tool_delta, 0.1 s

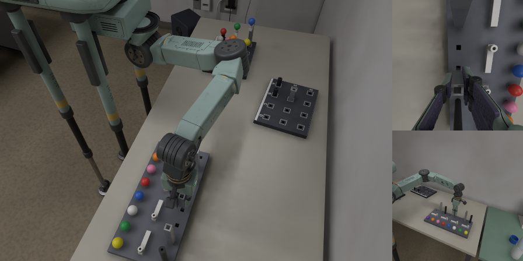R -51 796 383, 0 100 0, -96 0 28, 17. Base. Camera 876, -1 78 63, 100 1 0

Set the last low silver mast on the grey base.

R479492458500500501483 B500500500
